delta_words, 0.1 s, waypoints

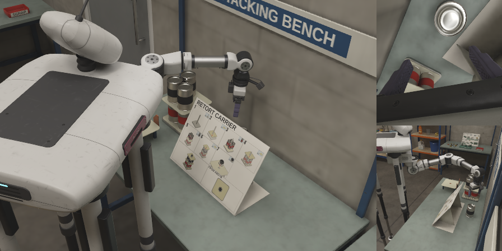R 201 1020 1498, -8 100 4, -9 3 -100, 96. Base. Camera 2040, 0 60 80, 100 0 0

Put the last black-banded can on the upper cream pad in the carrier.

R right 37 down 53 near 31 cw 1 tipleft 1 B500500500
